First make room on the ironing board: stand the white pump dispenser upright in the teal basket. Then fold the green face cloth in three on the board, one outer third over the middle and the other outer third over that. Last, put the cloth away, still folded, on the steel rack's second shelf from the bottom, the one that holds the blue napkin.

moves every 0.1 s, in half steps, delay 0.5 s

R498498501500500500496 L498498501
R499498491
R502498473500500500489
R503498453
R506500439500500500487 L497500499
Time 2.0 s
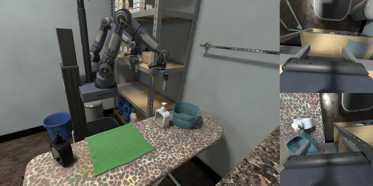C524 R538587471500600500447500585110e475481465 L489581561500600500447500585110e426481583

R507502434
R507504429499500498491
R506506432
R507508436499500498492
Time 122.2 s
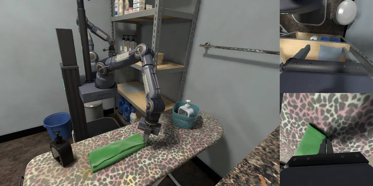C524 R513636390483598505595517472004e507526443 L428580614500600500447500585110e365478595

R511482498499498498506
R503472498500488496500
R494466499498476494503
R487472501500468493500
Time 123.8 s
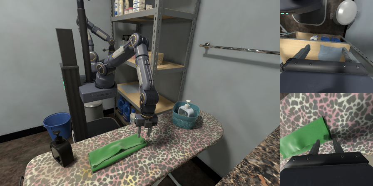C524 R510627390494600500597506524047e499513442 L428580614500600500447500585110e365478595

R483498504501484497506
R490498504
R496498500500498500500
R498498501
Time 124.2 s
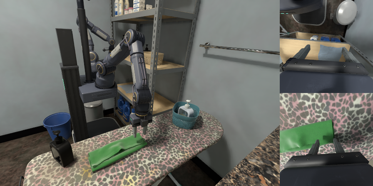C524 R504627391499600499588501548047e492507439 L428580614500600500447500585110e365478595

hold
R498498501500500500497
hold
hold
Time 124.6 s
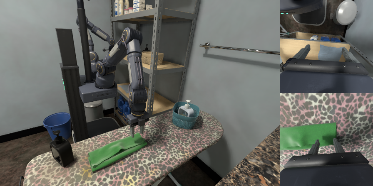C524 R502627392500600500584500554051e490506438 L428580614500600500447500585110e365478595

R497500499500500500515
R494506499
R494510499499500498505e505508497
R494510499
R494508499
R494510499
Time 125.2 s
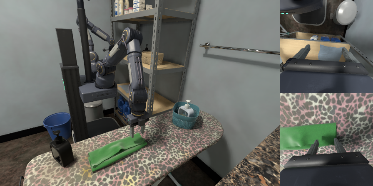C524 R502627392500600500584500554053e490506438 L428580614500600500447500585110e365478595

R497510499
R497510499
R497510499
R498510501
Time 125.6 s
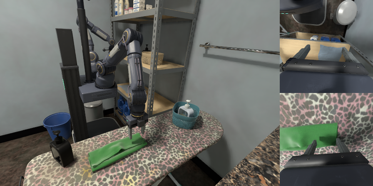C524 R501629391500600500584500554060e491507438 L428580614500600500447500585110e365478595

R498510501
R498510501
R500510500
R500510500
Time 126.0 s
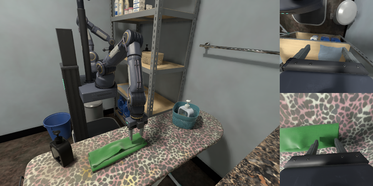C524 R501631391501600500584500554055e491509437 L428580614500600500447500585110e365478595

R498510501
R498510501
R498508501
R498508501
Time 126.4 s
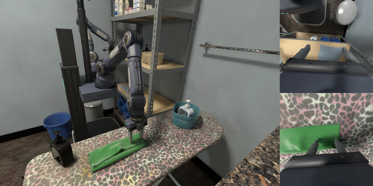C524 R501634391500600500584500554055e492511435 L428580614500600500447500585110e365478595

R500506500
R500506500
R501506502
R499506503
